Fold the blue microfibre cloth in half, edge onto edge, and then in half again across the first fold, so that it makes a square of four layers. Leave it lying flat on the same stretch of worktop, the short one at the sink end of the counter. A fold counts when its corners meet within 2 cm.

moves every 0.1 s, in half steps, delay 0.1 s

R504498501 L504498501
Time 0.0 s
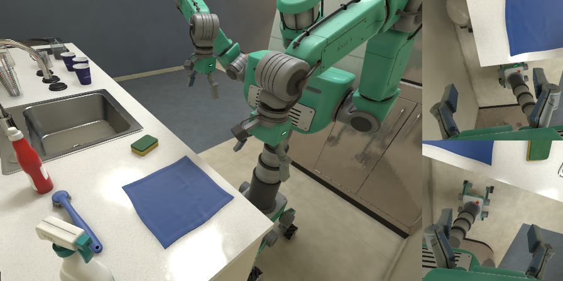C537 R495588436500600500431500572116e476520518 L533592345500600500430500572116e602508386

B505499498
B518498494
R499498498 B532496489
B539495486
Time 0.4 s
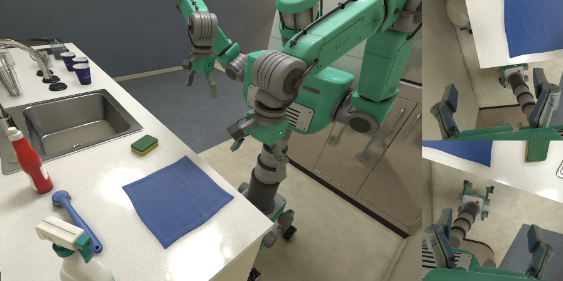C537 R492588435500600500432500573116e474520517 L529591344500600500431500573116e599508384

B536496488
B523498492
R512492509
hold
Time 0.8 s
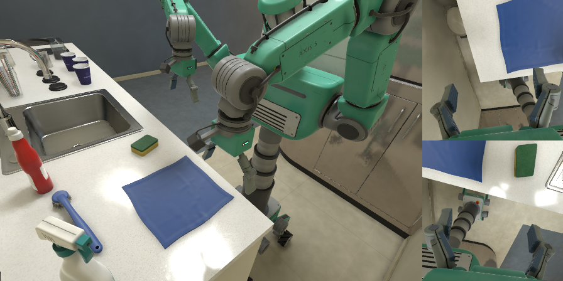C537 R479589429501600500434500575116e464521512 L513593337501600500433500575116e585508376

hold
L501500494
hold
hold
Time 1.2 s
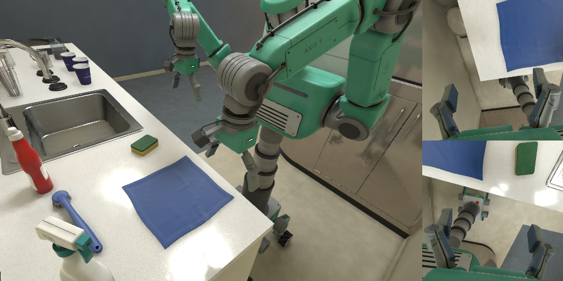C537 R481589430500600500434500575116e464520512 L514592337500600500433500575116e585507376

hold
hold
hold
hold
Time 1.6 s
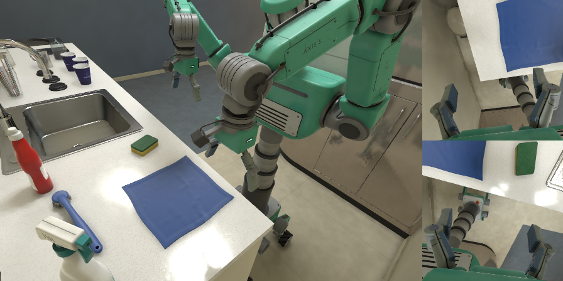C537 R481588430500600500434500575116e464520512 L514592338500600500433500575116e585508376

R492506482500488500492 L492506498500512500492
R481514460500474500476 L479514495500526500476
R469526436500458500500 L463524491500542500500
R460534422500448500460e468538424 L453532488500552500460
